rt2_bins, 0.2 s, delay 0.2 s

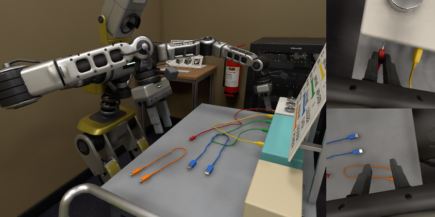R 414 -262 1028, 29 0 -96, 0 -100 0, 36. L 613 350 902, 29 1 -96, 1 -100 0, 11. Base. Camera 701 -727 1292, -49 79 -37, 86 51 -3

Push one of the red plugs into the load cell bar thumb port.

0 128 128 128 128 128 128 171 129 128 127 128 128 128 255 128 128 128
